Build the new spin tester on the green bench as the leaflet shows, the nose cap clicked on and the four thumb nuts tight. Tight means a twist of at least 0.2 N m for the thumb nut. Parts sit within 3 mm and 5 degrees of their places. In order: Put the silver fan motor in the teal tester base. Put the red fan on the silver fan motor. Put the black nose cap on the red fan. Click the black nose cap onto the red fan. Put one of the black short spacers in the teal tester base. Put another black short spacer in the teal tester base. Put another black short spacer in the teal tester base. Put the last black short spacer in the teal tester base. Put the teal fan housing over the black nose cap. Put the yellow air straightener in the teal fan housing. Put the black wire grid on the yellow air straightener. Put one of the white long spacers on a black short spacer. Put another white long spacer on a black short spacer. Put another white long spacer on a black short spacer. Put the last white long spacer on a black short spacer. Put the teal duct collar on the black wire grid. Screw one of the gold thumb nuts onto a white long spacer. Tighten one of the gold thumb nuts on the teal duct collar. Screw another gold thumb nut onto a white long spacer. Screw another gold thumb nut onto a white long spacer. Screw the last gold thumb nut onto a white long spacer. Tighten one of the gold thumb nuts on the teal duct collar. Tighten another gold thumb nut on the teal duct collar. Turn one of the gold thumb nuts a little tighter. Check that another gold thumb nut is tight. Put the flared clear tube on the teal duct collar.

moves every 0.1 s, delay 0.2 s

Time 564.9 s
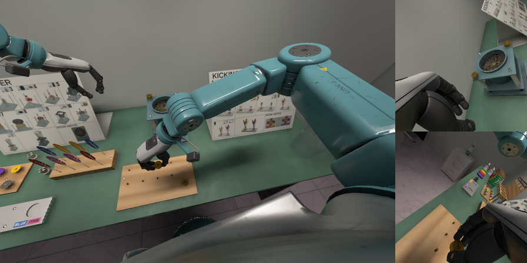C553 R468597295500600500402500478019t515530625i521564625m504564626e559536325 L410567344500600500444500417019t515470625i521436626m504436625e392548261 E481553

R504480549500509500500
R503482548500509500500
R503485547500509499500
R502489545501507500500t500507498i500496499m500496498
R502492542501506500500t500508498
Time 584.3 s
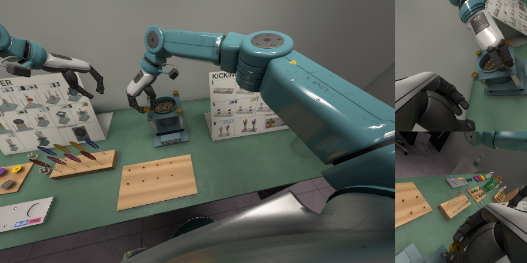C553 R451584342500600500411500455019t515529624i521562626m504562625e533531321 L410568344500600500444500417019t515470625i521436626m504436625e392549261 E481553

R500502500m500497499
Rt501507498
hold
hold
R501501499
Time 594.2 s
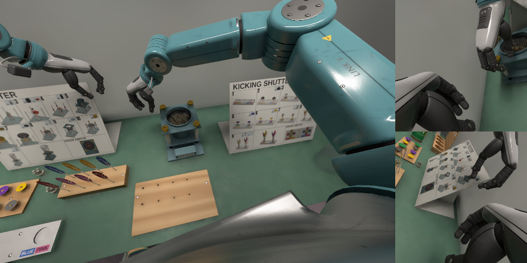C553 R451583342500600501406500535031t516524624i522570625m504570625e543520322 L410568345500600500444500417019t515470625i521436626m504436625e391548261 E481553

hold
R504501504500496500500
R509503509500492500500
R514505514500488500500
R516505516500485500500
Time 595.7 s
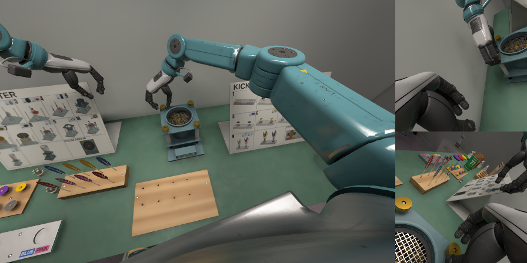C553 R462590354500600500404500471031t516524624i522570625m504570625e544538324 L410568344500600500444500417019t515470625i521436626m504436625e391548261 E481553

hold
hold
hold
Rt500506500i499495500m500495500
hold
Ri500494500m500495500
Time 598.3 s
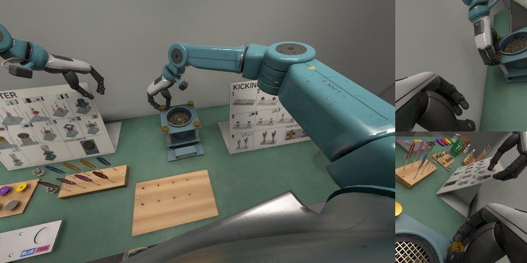C553 R462592354501600501400501501017t515529624i521560625m505562625e548536325 L410569345500600500444500417019t515470625i521436626m504436625e391548261 E481553

R500500501500529500500
R500500501499529500500
R499501501499530500500
R499500500500530500500
R500500500500529500500e485486495
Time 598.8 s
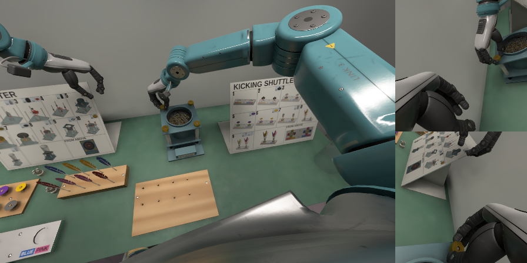C553 R462592354501600500414500551017t515530624i521560625m505563625e551523324 L410568344500600500444500417019t515470625i521436626m504436625e391548261 E481553

R500500501500529501500
R500500500500530501500e484500497
R500500500500530500500
R500500500500529500500
R500500500500529500500
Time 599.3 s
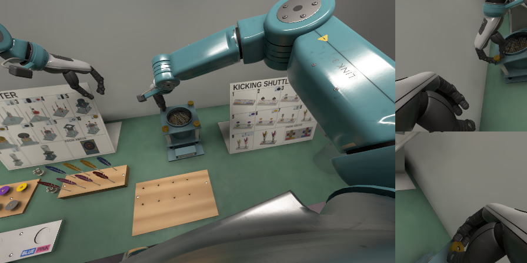C553 R462592354500600500452500588017t515530624i521560625m505563625e543519322 L410569345500600500444500417019t515470625i521436626m504436625e391549261 E481553

R500500500500529500500
R500500500500529500500
R500501500500529500500t502515496i500490497m500493498
R500500500500529500500
R500500499500529500500e476517492
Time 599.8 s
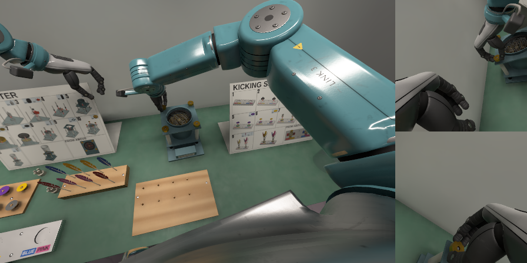C553 R462592355500600500504500600017t515530624i521560625m505563625e531521319 L410569345500600500444500417019t515470625i521436626m504436625e391549261 E481553

R500500500500529500500e478525493
R500500500500528500500e478528491
R500501500500524500500e478524489
R500501499500520500500
R499501499500515500500e483513489
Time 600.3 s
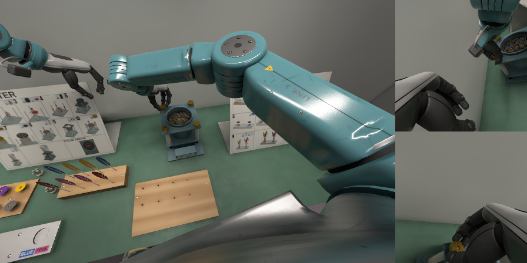C553 R462592354500600500553500585017t516530624i522560625m504563626e519530314 L410568344500600500444500417019t515470625i521436626m504436625e391548261 E481553

R499501499500511500500
hold
R499501499500501500500
hold
hold
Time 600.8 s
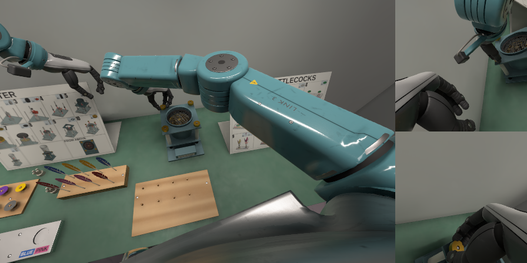C553 R462592355500600500570500571017t516530624i522560625m504563625e512536309 L410568344500600500444500417019t515470625i521436626m504436625e391548261 E481553

Rt501511497i499493498m500495498
Rt500504499i500498499m500498499
Rt500499500i500501500m500501500
Rt500499500i500501500m500501500
Rt500498500i500501500m500501500
R500501500500500500500t500497500i500502500m500502500
Rt500494500i500506500m500505500
Rt500496500i499507499m500505499
Rt499498500i499505500m500503500
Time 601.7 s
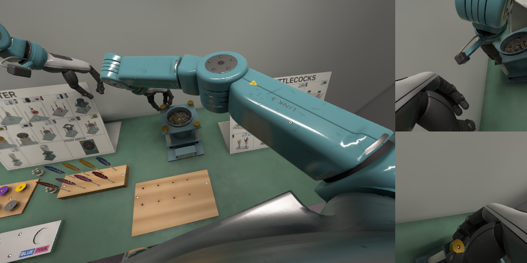C553 R462592354500600500570500571023t516527624i522564626m504567626e511536309 L410568344500600500444500417019t515470625i521436626m504436625e391548261 E481553

Ri499502500
hold
Rm500499500
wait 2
R500498500500497500500
R500496500500493500500
R500496500500488500500
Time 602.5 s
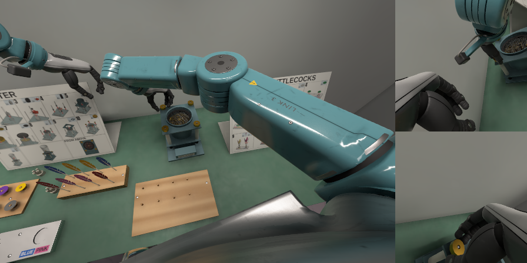C553 R462592354500600500570500572031t515524624i521570625m504570626e511536309 L410568344500600500444500417019t515470625i521436626m504436625e391548261 E481553

R500497500500482500500
R500498499500471500500e532501519
R500499499500461500500
R500500500499456500500
R500500499499455500500
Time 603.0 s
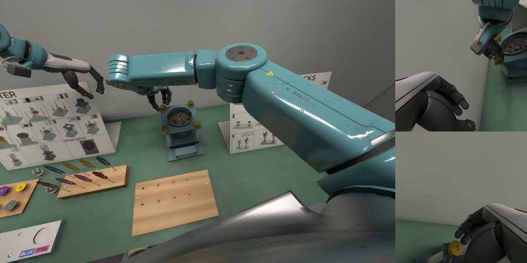C553 R462590354501600501539499592031t515524624i521570625m504570626e521535316 L410568344500600500444500417019t515470625i521436626m504436625e391548261 E481553

R500500499499455500500
R500500499500456500500e539497509
R501500499499456500500
R501500500499455500500
R501500500499455501500
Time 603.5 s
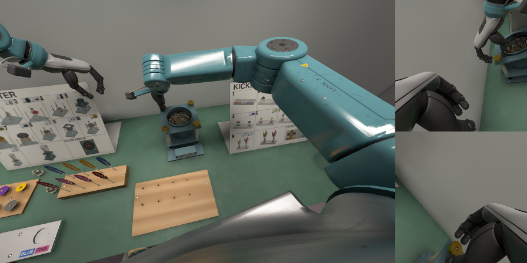C553 R462590354501600501460500592031t515524624i521570625m504570626e542534324 L410568344500600500444500417019t515470625i521436626m504436625e391548261 E481553

R500500500499455501500
R500500501499457501500
R500500501499459500500
R501500501500459500500
R500500500500457500500
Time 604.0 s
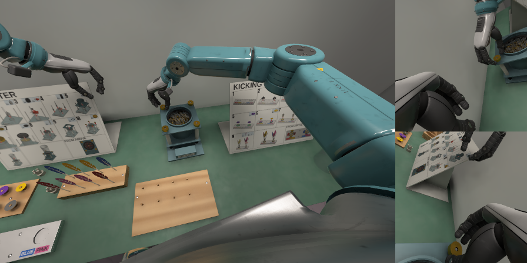C553 R462590354501600500406500534031t515524624i521570625m504570626e554537325 L410568344500600500444500417019t515470625i521436626m504436625e391548261 E481553

R501501500500463500500
R500502500500473500500
R501503500500481500500
R500503500500486500500
R500503500501490500500
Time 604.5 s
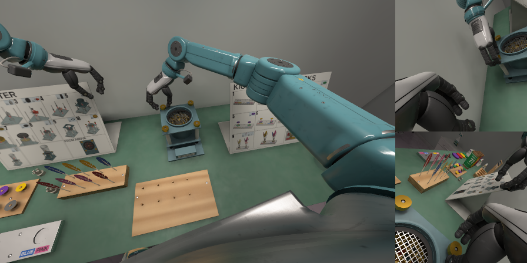C553 R462591354500600500404500473031t515524624i521570625m504570626e544543323 L410568344500600500444500417019t515470625i521436626m504436625e391548261 E481553

R500503500501493500500
R501502500500496500500
hold
hold
Ri500499500m500498500
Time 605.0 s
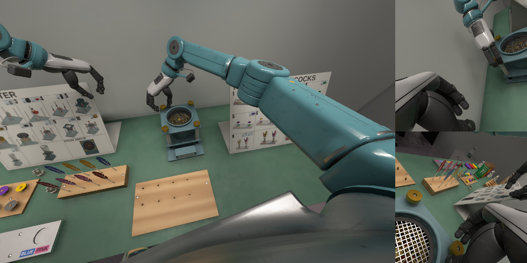C553 R462592354499600500409500460031t515524624i521570625m504570626e538544322 L410568344500600500444500417019t515470625i521436626m504436625e391548261 E481553

Rt500504500i500495500m500494500
hold
Rt500504500i500495500m500494500
Rt500501500i500495500m500494500
Rt500499500i500495500m500494500
Ri500495500m500499499
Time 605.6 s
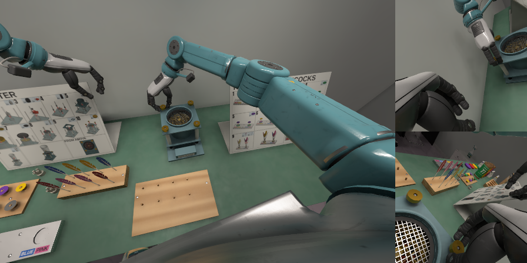C553 R462592354500600500408500460022t515527624i521565625m504563626e538544322 L410568344500600500444500417019t515470625i521436626m504436625e391548261 E481553

Rt500502500i500499500m500497499
Rt501509498i500496498m500496498
Rt501513497i499494497m500494498
hold
Ri499493498m501494498
R500500500500501500500
R500500501500505499500e506496502
R500500501500509499500t500511497
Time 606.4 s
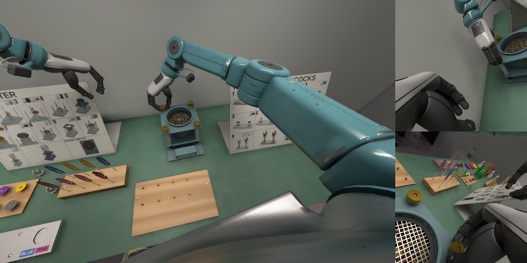C553 R462592354500600500408500460018t516528624i521561625m504561626e538544322 L410568344500600500444500417019t515470625i521436626m504436625e391548261 E481553

R500500500500514500500t500512497i500493498m500493497
R500500500500519501500t500514496i500492497
R500500500500524501500t500515496i500491497m500492497
R499500501500527500500t501515496
R499500501500529500500
